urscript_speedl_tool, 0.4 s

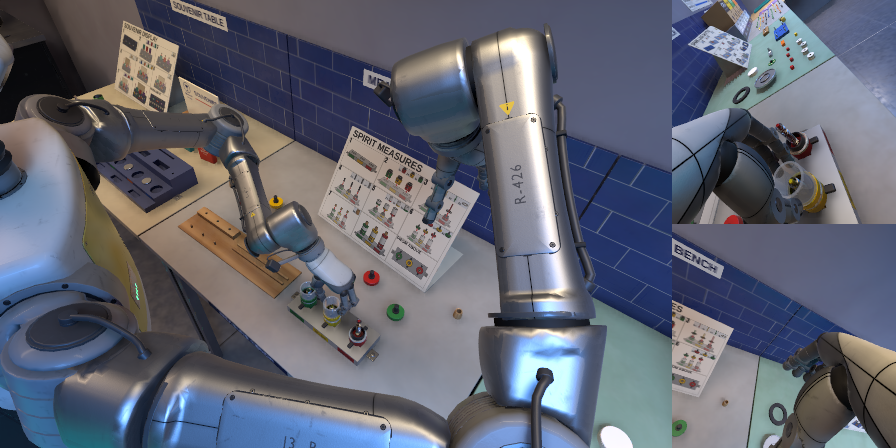R 185 392 434, 0 100 0, 87 0 49, 104, tips 9 -10 133, 25 112 135, 7 113 135, -11 113 131. L -1 796 513, 0 100 2, -89 -1 46, 33, tips 14 -24 134, 26 -74 136, 7 -71 135, -11 -43 64. Base. Camera 892, 0 72 70, 100 -1 0

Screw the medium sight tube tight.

speedl(in_tool([0.001, 0.000, 0.000, 0.00, 0.00, 0.00]), a=5) # right
rq_move(0) # right
set_thumb([0.000, 0.000, 0.000]) # right
set_index([0.000, 0.000, 0.000]) # right
set_middle([0.000, 0.000, 0.000]) # right
set_ring([0.000, 0.000, 0.000]) # right
speedl(in_tool([0.004, 0.001, 0.001, 0.02, 0.02, 1.51]), a=5) # left
rq_move(213) # left
set_thumb([0.000, -0.004, 0.000]) # left
set_index([0.000, 0.000, 0.000]) # left
set_middle([0.000, 0.000, 0.000]) # left
set_ring([0.000, -0.001, -0.005]) # left
set_base([0.000, 0.000, -0.002])
